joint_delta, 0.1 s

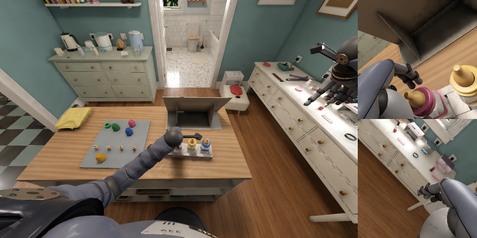R joints 103 56 -92 83 59 -100 85, 603 -453 405, 0 -1 -100, 43 -90 0, 96, tips 15 -12 123, 21 106 124, 4 106 125, -13 107 122, -28 104 102. L joints 17 14 -40 115 -8 -96 52, 481 97 124, 2 -1 -100, -97 -24 -1, 55, tips 15 -12 125, 24 -82 126, 7 -82 126, -10 -40 65, -22 -40 58. Torso joints 846. Base. Camera 127 16 706, 66 14 -74, 20 -98 0

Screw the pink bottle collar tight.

R500500500502500499501500t500500500 L501443498468406424583499t500500500i500500500m500500500r500500501l500500500 B500500500
